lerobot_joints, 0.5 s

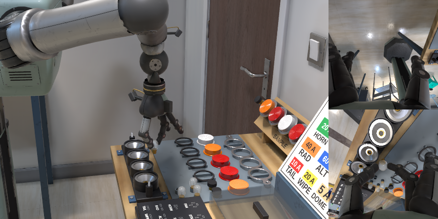R joints 112 36 -116 130 -69 5 135, 401 -153 101, 1 0 -100, 69 72 0, 17, tips 0 -19 144, 23 91 138, 0 16 146, -23 95 136. L joints 137 55 -133 121 -76 20 -121, 447 318 193, 0 0 -100, 0 -100 0, 126, tips 0 76 145, 23 -100 131, 0 -74 147, -23 -100 131. Torso joints 754. Base. Camera 305 -1281 646, 10 92 -37, 99 -11 1
{"right_j1.pos": 111.9, "right_j2.pos": 35.6, "right_j3.pos": -116.3, "right_j4.pos": 129.8, "right_j5.pos": -69.0, "right_j6.pos": 4.9, "right_j7.pos": 134.8, "right_grip.pos": 14, "right_thumb_x.pos": 0.0, "right_thumb_y.pos": -18.8, "right_thumb_z.pos": 144.4, "right_index_x.pos": 23.0, "right_index_y.pos": 91.3, "right_index_z.pos": 138.2, "right_middle_x.pos": 0.0, "right_middle_y.pos": 16.2, "right_middle_z.pos": 145.9, "right_ring_x.pos": -23.0, "right_ring_y.pos": 95.0, "right_ring_z.pos": 135.7, "left_j1.pos": 136.7, "left_j2.pos": 55.2, "left_j3.pos": -132.6, "left_j4.pos": 121.1, "left_j5.pos": -75.6, "left_j6.pos": 20.0, "left_j7.pos": -121.1, "left_grip.pos": 100, "left_thumb_x.pos": 0.0, "left_thumb_y.pos": 75.5, "left_thumb_z.pos": 145.0, "left_index_x.pos": 23.0, "left_index_y.pos": -100.2, "left_index_z.pos": 131.4, "left_middle_x.pos": 0.0, "left_middle_y.pos": -74.1, "left_middle_z.pos": 146.5, "left_ring_x.pos": -23.0, "left_ring_y.pos": -100.2, "left_ring_z.pos": 131.4, "t1.pos": 754.1, "forward.pos": 0.0, "left.pos": 0.0, "turn_left.pos": 0.0}

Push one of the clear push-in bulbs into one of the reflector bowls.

{"right_j1.pos": 107.8, "right_j2.pos": 17.0, "right_j3.pos": -110.2, "right_j4.pos": 130.2, "right_j5.pos": -67.9, "right_j6.pos": 3.4, "right_j7.pos": 154.7, "right_grip.pos": 2, "right_thumb_x.pos": 0.0, "right_thumb_y.pos": -16.8, "right_thumb_z.pos": 143.6, "right_index_x.pos": 23.0, "right_index_y.pos": 91.4, "right_index_z.pos": 137.9, "right_middle_x.pos": 0.0, "right_middle_y.pos": 13.0, "right_middle_z.pos": 144.5, "right_ring_x.pos": -23.0, "right_ring_y.pos": 95.0, "right_ring_z.pos": 135.9, "left_j1.pos": 136.8, "left_j2.pos": 55.2, "left_j3.pos": -132.6, "left_j4.pos": 121.2, "left_j5.pos": -75.5, "left_j6.pos": 20.0, "left_j7.pos": -121.1, "left_grip.pos": 100, "left_thumb_x.pos": 0.0, "left_thumb_y.pos": 75.7, "left_thumb_z.pos": 144.9, "left_index_x.pos": 23.0, "left_index_y.pos": -103.4, "left_index_z.pos": 128.2, "left_middle_x.pos": 0.0, "left_middle_y.pos": -74.1, "left_middle_z.pos": 146.5, "left_ring_x.pos": -23.0, "left_ring_y.pos": -103.4, "left_ring_z.pos": 128.2, "t1.pos": 754.3, "forward.pos": -0.1, "left.pos": 0.0, "turn_left.pos": 0.0}
